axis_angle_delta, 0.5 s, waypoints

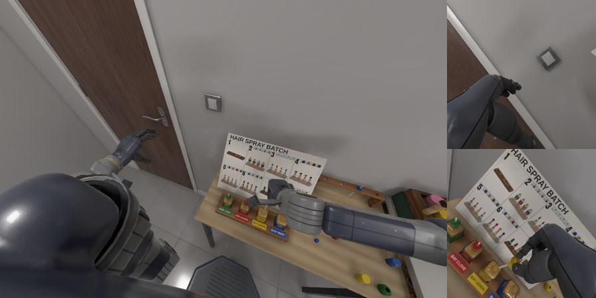R 379 -37 207, 1 -2 -100, 96 28 0, 1, tips 15 36 125, 16 58 126, 7 45 65, -10 43 57, -22 41 52. L 365 453 293, 71 1 -71, -71 -1 -71, 96, tips 15 12 123, 21 -106 124, 4 -106 125, -13 -107 122, -28 -104 102. Base. Camera 105 31 731, 62 26 -74, 39 -92 0

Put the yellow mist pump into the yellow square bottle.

right position: 0.0 0.0 -4.4; gripper: 0.0; thumb: 0.1 0.9 -0.2; index: 0.2 -0.9 -0.3; middle: 0.0 0.0 0.0; ring: 0.0 0.0 0.0; little: 0.0 0.0 0.0
base: 0.0 0.0 0.0
